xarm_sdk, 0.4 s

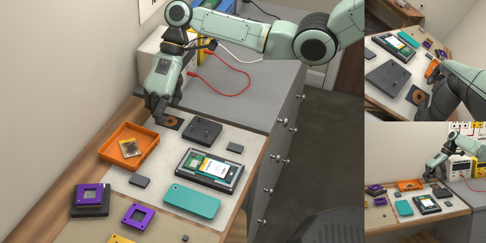R 697 11 30, -1 1 -100, 26 97 0, 30, tips 22 23 129, 22 90 130, 8 53 90, -13 49 79. Base. Camera 495 897 835, 13 -73 -68, -98 -18 0
arm.set_servo_cartesian([697.2, 11.2, 30.1, 179.7, -0.8, 165.0])
arm.set_gripper_position(220)
arm.move_thumb(21.7, 22.7, 128.6)
arm.move_index(21.8, 90.4, 130.2)
arm.move_middle(8.1, 52.8, 89.9)
arm.move_ring(-13.4, 48.5, 79.2)
base.move(0.0, 0.0, 0.0)

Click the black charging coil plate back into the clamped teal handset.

arm.set_servo_cartesian([697.7, 10.1, 12.9, 179.8, -0.1, 164.9])
arm.set_gripper_position(222)
arm.move_thumb(21.7, 22.6, 128.5)
arm.move_index(21.7, 90.9, 130.2)
arm.move_middle(8.2, 52.8, 89.1)
arm.move_ring(-13.4, 48.8, 78.6)
base.move(0.1, 0.0, 0.0)
